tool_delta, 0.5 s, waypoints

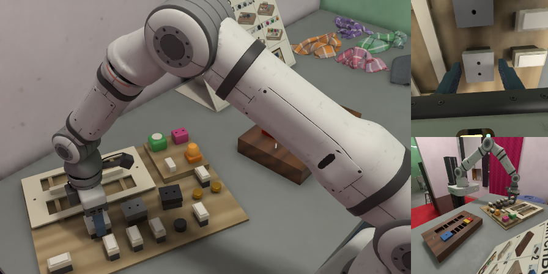R -247 744 646, 0 100 0, 44 0 -90, 59. Base. Camera 788, -1 62 78, 100 1 0

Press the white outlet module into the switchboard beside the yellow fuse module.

R500500500500500500473 B500500500
